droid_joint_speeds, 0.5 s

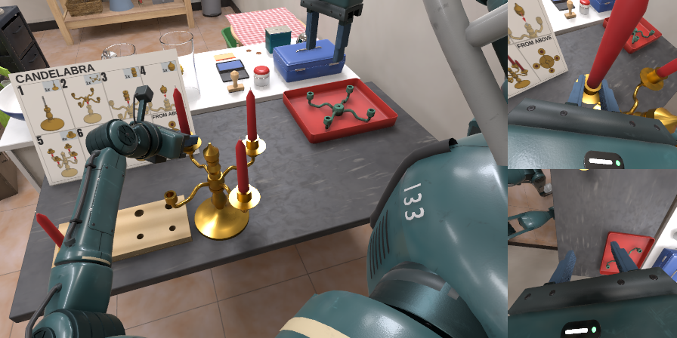R joints 123 49 -99 95 -66 104 145, 441 -245 352, 0 0 -100, 99 -12 0, 65. L joints 65 29 -58 80 94 -55 -36, 595 24 192, 27 -77 -57, -95 -33 -1, 26. Torso joints 386. Base. Camera 91 284 635, 52 -48 -71, -70 -72 -3

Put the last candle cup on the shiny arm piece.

[0.00, 0.00, 0.00, 0.00, 0.00, 0.00, 0.00, 0.41, 0.00, 0.00, 0.00, 0.00, 0.00, 0.00, 0.00, 0.58, 0.000, 0.000, 0.000, 0.000]
